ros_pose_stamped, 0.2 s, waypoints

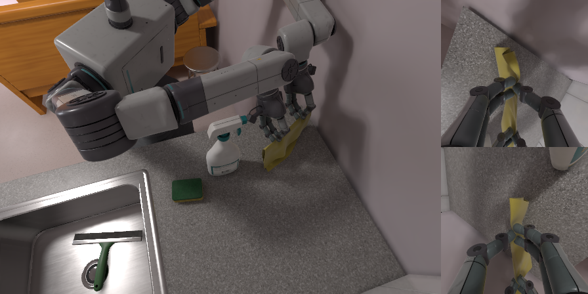R 652 -44 1029, 44 -16 -88, -83 30 -47, 0, tips 0 -7 145, 12 5 146, -12 5 146. L 692 71 1029, 44 -17 -88, 83 -31 47, 0, tips 0 6 146, 12 -6 147, -12 -7 147. Camera 663 -423 1602, -23 41 -88, 88 47 -1
right_pose: {position: {x: 0.6518, y: -0.0438, z: 1.0288}, orientation: {x: -0.559, y: 0.794, z: -0.197, w: 0.139}}
right_gripper: {position: 0.0000}
right_thumb: {thumb_x: 0.0000, thumb_y: -0.0068, thumb_z: 0.1452}
right_index: {index_x: 0.0115, index_y: 0.0053, index_z: 0.1465}
right_middle: {middle_x: -0.0115, middle_y: 0.0052, middle_z: 0.1463}
left_pose: {position: {x: 0.6924, y: 0.0714, z: 1.0292}, orientation: {x: 0.796, y: 0.554, z: 0.137, w: 0.200}}
left_gripper: {position: 0.0000}
left_thumb: {thumb_x: 0.0000, thumb_y: 0.0060, thumb_z: 0.1458}
left_index: {index_x: 0.0115, index_y: -0.0057, index_z: 0.1469}
left_middle: {middle_x: -0.0115, middle_y: -0.0066, middle_z: 0.1466}

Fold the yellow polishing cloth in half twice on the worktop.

right_pose: {position: {x: 0.6314, y: -0.0358, z: 1.0127}, orientation: {x: -0.554, y: 0.793, z: -0.209, w: 0.143}}
right_thumb: {thumb_x: 0.0000, thumb_y: 0.0056, thumb_z: 0.1391}
right_index: {index_x: 0.0115, index_y: -0.0044, index_z: 0.1421}
right_middle: {middle_x: -0.0115, middle_y: -0.0043, middle_z: 0.1419}
left_pose: {position: {x: 0.6686, y: 0.0803, z: 1.0120}, orientation: {x: 0.793, y: 0.552, z: 0.146, w: 0.212}}
left_thumb: {thumb_x: 0.0000, thumb_y: -0.0076, thumb_z: 0.1391}
left_index: {index_x: 0.0115, index_y: 0.0052, index_z: 0.1420}
left_middle: {middle_x: -0.0115, middle_y: 0.0023, middle_z: 0.1431}
